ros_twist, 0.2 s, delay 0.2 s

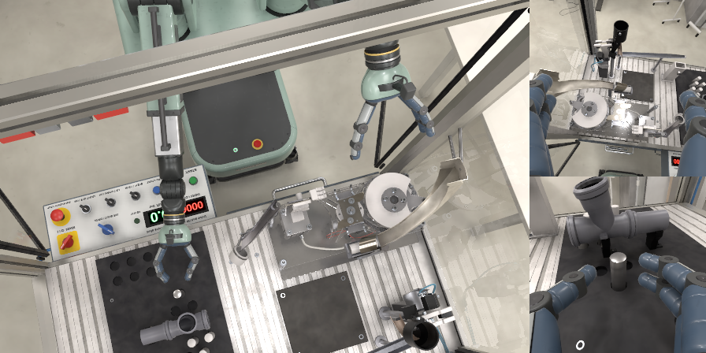R 707 -324 888, 93 -22 -29, -22 -97 2, 44, tips 0 -31 146, 12 30 147, -12 30 147. L 615 196 1422, 75 3 -66, 8 -100 5, 126, tips 0 75 145, 12 -74 147, -12 -74 147. Camera 823 -123 2298, -22 8 -97, 27 96 2

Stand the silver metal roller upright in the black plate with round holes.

right_twist: {linear: {x: -0.004, y: 0.000, z: 0.003}, angular: {x: 0.00, y: 0.00, z: 0.00}}
right_gripper: {position: 0.044}
right_thumb: {thumb_x: 0.000, thumb_y: 0.000, thumb_z: 0.000}
right_index: {index_x: 0.000, index_y: 0.000, index_z: 0.000}
right_middle: {middle_x: 0.000, middle_y: 0.000, middle_z: 0.000}
left_twist: {linear: {x: 0.000, y: 0.000, z: 0.000}, angular: {x: 0.00, y: 0.00, z: 0.00}}
left_gripper: {position: 0.126}
left_thumb: {thumb_x: 0.000, thumb_y: 0.000, thumb_z: 0.000}
left_index: {index_x: 0.000, index_y: 0.000, index_z: 0.000}
left_middle: {middle_x: 0.000, middle_y: 0.000, middle_z: 0.000}
